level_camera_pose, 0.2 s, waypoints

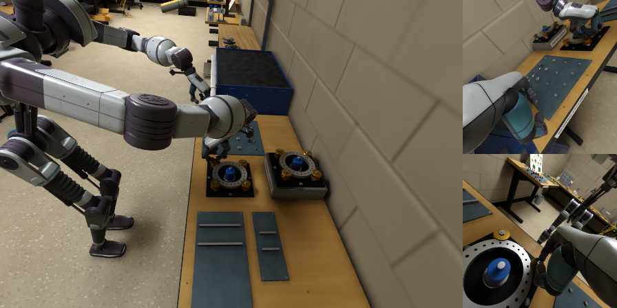R -14 701 739, 1 100 -1, -97 0 -25, 0, tips 24 44 133, 27 71 136, 9 54 89. L -116 650 1125, 0 100 0, -93 0 37, 9, tips 24 -37 133, 27 -79 135, 8 -54 93. Base. Camera 1554, 6 66 75, 100 -8 0
R496675435501600499403500475000t500500500i500500500m500500500 L471662531500600500407500537009t500500500i500500500m500500500 B500500500

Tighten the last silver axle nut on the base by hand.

R497675435501600499402501518000t500504499i501493497m500500496 Lt500501500
